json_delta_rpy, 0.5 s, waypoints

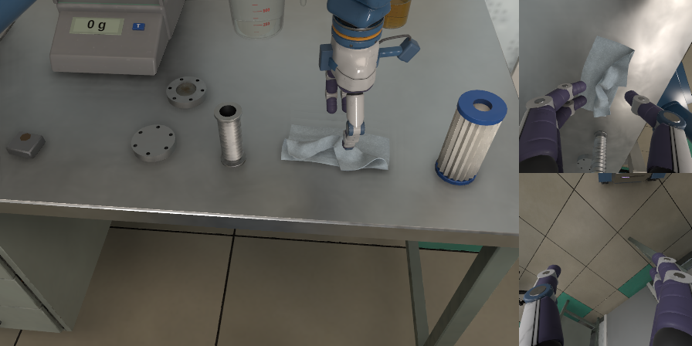R 659 -225 92, 0 0 -100, 0 100 0, 126, tips 0 -75 146, 12 74 147, -12 74 147. L 652 298 69, 1 1 -100, -57 -82 -2, 55, tips 0 37 145, 12 -35 147, -12 -35 147. Camera 252 -32 565, 38 52 -77, 78 -63 -4

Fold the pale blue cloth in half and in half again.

{"right": {"position": {"x": 0.3, "y": 0.1, "z": -0.4}, "rotation": {"roll": 0.0, "pitch": -0.1, "yaw": 0.0}}, "left": {"position": {"x": 0.7, "y": -0.2, "z": -45.8}, "rotation": {"roll": 0.0, "pitch": 0.0, "yaw": -0.1}, "grip": 0.44, "thumb": {"thumb_x": 0.0, "thumb_y": -0.2, "thumb_z": 0.2}, "index": {"index_x": 0.0, "index_y": -0.4, "index_z": 0.0}, "middle": {"middle_x": 0.0, "middle_y": -0.4, "middle_z": 0.0}}}
